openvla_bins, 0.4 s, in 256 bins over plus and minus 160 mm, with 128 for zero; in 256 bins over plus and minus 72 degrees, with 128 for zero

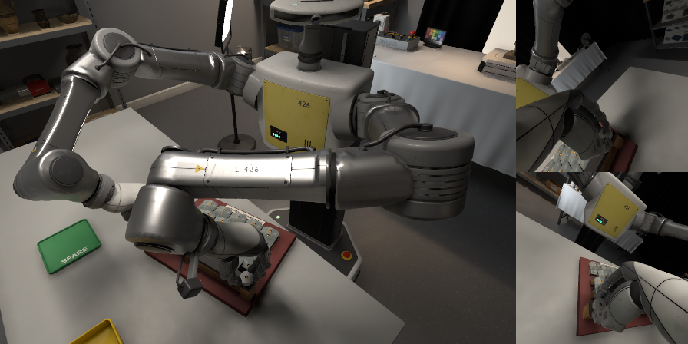R -239 118 663, 2 77 64, 88 -32 35, 17, tips 16 34 134, 26 67 135, 7 68 135, -12 47 60. L -23 196 553, 2 76 65, -88 32 -35, 18, tips 16 -33 134, 26 -68 135, 7 -67 135, -11 -47 60. Base. Camera 589, -4 -77 -64

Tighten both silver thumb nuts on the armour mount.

128 128 128 128 128 128 61 129 114 131 130 136 129 128 136 129 128 128 128 128 128 128 128 128 128 62 130 141 130 129 119 130 128 122 129 128 128 128 128 128 128
